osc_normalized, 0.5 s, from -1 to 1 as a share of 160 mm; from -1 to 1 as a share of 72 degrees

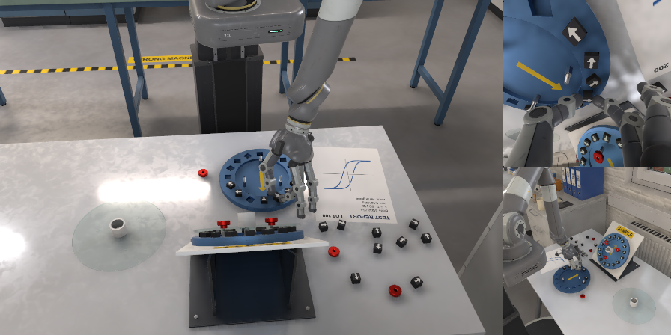R 431 47 781, 28 -30 -91, 80 60 5, 16, tips 0 -20 176, 30 95 176, 0 19 178, -30 98 176. Base. Camera 1176 -184 1600, -71 15 -69, 20 98 1

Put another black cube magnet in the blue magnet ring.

[0.000, 0.000, 0.000, 0.000, 0.000, 0.000, 0.63, 0.000, -0.037, 0.001, 0.000, 0.153, -0.094, 0.000, 0.032, 0.001, 0.000, 0.134, -0.088, 0.000, 0.000, 0.000]
